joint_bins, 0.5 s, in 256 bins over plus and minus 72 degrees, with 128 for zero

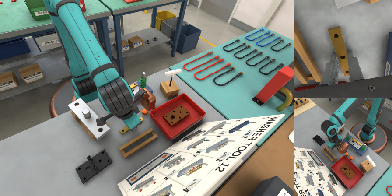R joints -3 -2 113 14 71 -100, 608 78 14, -3 22 -97, -99 -14 0, 18. Camera 892 -63 575, -51 37 -77, 52 85 6

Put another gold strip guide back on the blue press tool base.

128 127 126 128 131 129 0
